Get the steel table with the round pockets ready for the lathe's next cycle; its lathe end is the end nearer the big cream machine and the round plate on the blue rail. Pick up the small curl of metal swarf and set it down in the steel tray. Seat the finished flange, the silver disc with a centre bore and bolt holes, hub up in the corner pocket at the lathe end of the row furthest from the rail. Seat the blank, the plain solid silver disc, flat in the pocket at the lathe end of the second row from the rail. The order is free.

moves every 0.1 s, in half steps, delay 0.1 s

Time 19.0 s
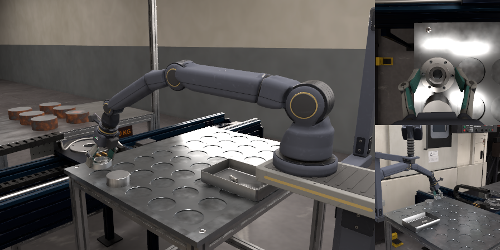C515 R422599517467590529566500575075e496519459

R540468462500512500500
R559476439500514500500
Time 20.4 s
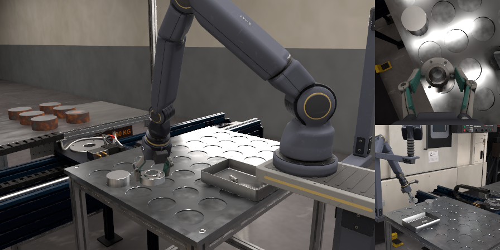C515 R475592467482590540592501539075e502474414

R573508431500518498500
R565514435500516498500
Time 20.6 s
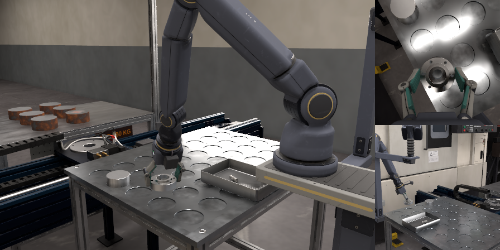C515 R484592459485590541594501533075e504473406

R556522444498514500500e498508470
R548530456498514500500e488514492
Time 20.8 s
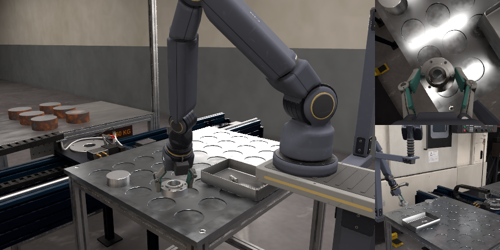C515 R491594451488590542596500527075e505473400

R536538468500512498500e476524508
R522542478500508498500e468532518
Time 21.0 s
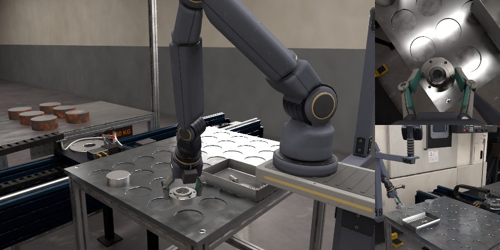C515 R496597446490590542598501521075e504475399

R510540490498506500500e468532524
R504534496498504500500e474528524
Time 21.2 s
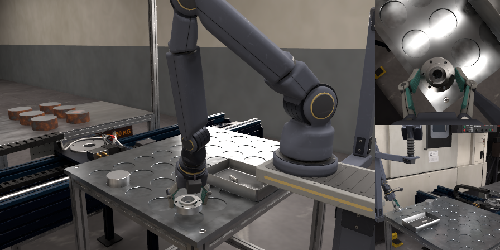C515 R499602444492590543598500518075e500478400

R500524498
R500516500500500500521
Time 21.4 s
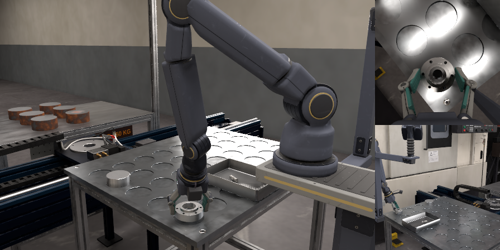C515 R500606443493590543599500517075e497482403

hold
hold
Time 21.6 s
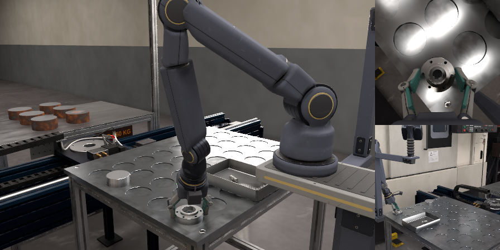C515 R500608443493590543599500517075e495484404

hold
hold
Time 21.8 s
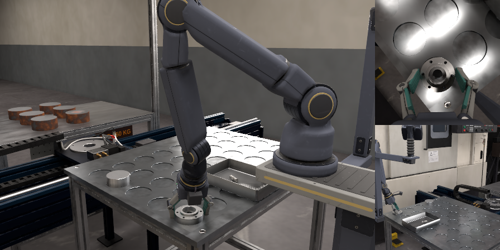C515 R500608443493590543599500517078e495484404

hold
hold
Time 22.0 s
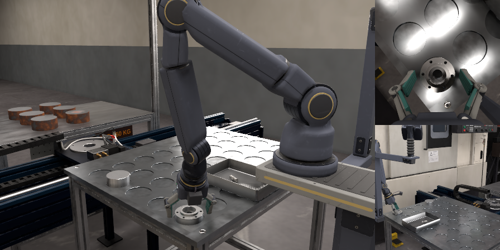C515 R500608443493590543599500517096e495484404

hold
R500488500
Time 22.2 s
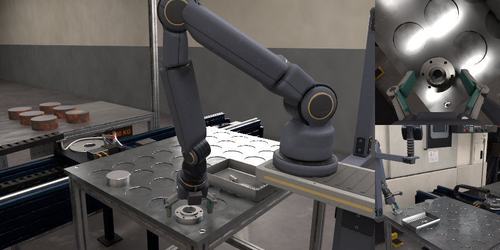C515 R500608443493590543599500517096e495484404

R500470500e524468496
R498446500e544446492
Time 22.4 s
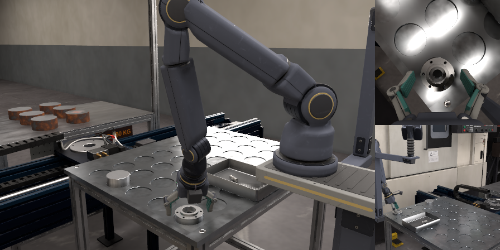C515 R500606443493590543599500517096e496483404

R496430502e562434477
R494436504e560446469
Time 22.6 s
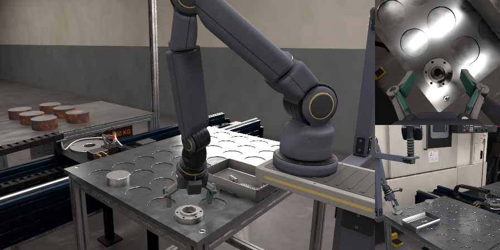C515 R499599444493590543599500517096e501477403

R492448504e550460478
R490454504e546462498
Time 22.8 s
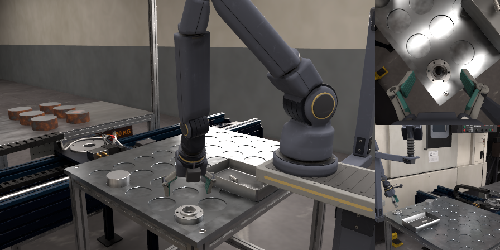C515 R499592444492590543599500517096e508470400

R488452504e550458522
R488446506e560450553
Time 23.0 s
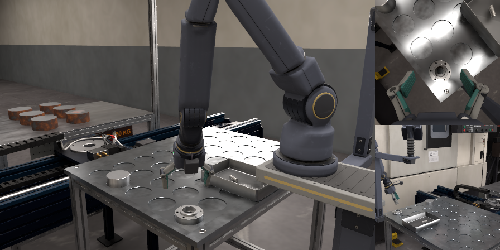C515 R497587444492590543599501517096e513466399

R488444506e565452565
R492456504e550468546
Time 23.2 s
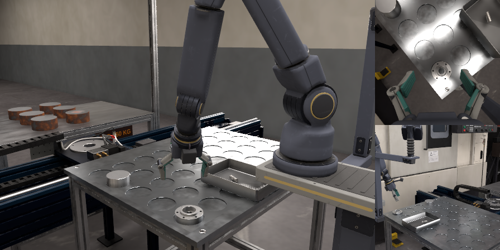C515 R496582445492590543599501517096e520460405

R494474504
R496488502
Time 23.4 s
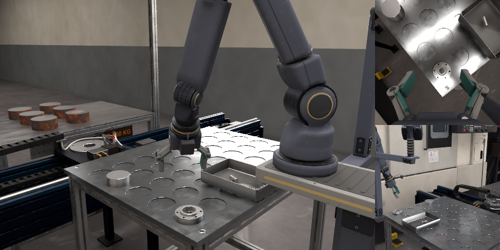C515 R495576445493590543599500517096e526456411

hold
hold
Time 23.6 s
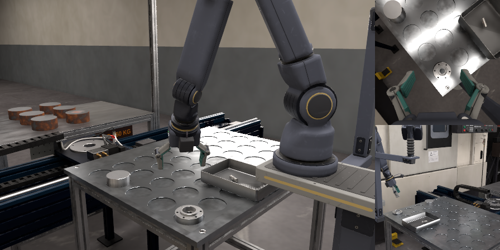C515 R495575445493590543599500517096e528456411

hold
hold
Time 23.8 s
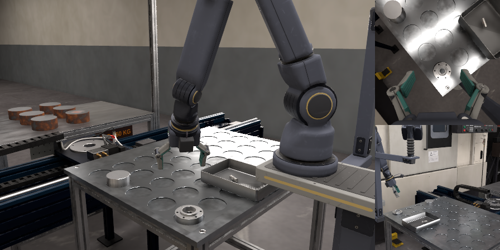C515 R495575445493590543599500517096e528456411

hold
hold
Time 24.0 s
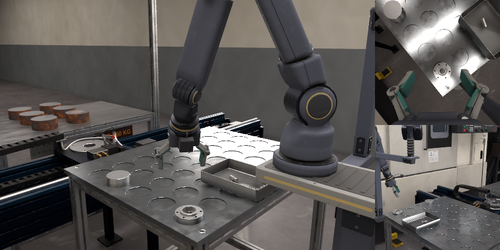C515 R495575445493590543599500517096e528456411

hold
hold
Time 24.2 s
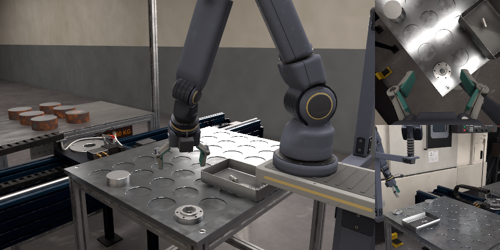C515 R495575445493590543599500517096e528456411

hold
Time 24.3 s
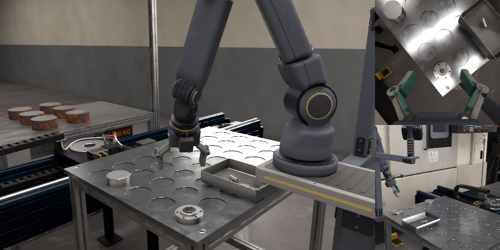C515 R495575445493590543599500517096e527456411

hold
hold
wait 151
done
